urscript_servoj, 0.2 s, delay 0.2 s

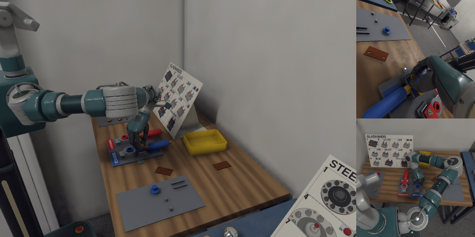R joints 105 49 -118 102 112 -106 -154, 417 -253 942, 0 -1 -100, -92 -39 0, 15, tips 15 31 125, 24 62 125, 7 61 126, -10 40 66, -22 39 60. Torso joints 680. Base. Camera 51 -1087 1530, 49 74 -46, 83 -56 -1
servoj([1.8354, 0.8612, -2.0536, 1.7796, 1.9570, -1.8548, -2.6838])
rq_move(214)
set_thumb([0.015, 0.031, 0.125])
set_index([0.024, 0.062, 0.125])
set_middle([0.007, 0.061, 0.126])
set_ring([-0.010, 0.040, 0.066])
set_little([-0.022, 0.039, 0.060])
set_torso([0.680])
set_base([0.000, 0.000, 0.0000])

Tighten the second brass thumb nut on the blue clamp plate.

servoj([1.8268, 0.9094, -2.0519, 1.7133, 2.0837, -1.7886, -2.4592])
rq_move(254)
set_thumb([0.019, 0.063, 0.110])
set_index([0.021, 0.047, 0.120])
set_middle([0.005, 0.047, 0.118])
set_ring([-0.010, 0.040, 0.061])
set_little([-0.020, 0.039, 0.055])
set_torso([0.681])
set_base([0.000, 0.000, -0.0001])
